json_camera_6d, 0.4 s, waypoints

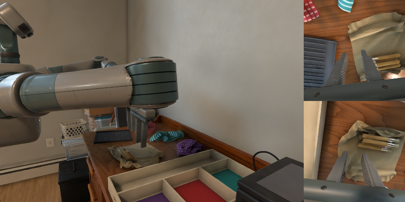R -49 182 770, -6 97 25, -55 -24 80, 36. L -111 147 959, 3 99 11, 52 8 -85, 36. Base. Camera 423, 2 -98 -18
{"right": {"position": [-0.049, 0.182, 0.770], "rotation": [-0.833, 0.091, -0.546, -0.550, -0.244, 0.798], "gripper": 0.036}, "left": {"position": [-0.111, 0.147, 0.959], "rotation": [0.851, -0.083, 0.518, 0.524, 0.081, -0.848], "gripper": 0.036}, "base": [0.000, 0.000, 0.000]}

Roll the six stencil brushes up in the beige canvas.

{"right": {"position": [-0.108, 0.204, 0.735], "rotation": [-0.828, 0.095, -0.552, -0.556, -0.260, 0.789], "gripper": 0.036}, "left": {"position": [-0.188, 0.170, 0.907], "rotation": [0.851, -0.077, 0.520, 0.525, 0.066, -0.849], "gripper": 0.036}, "base": [0.000, 0.000, 0.000]}
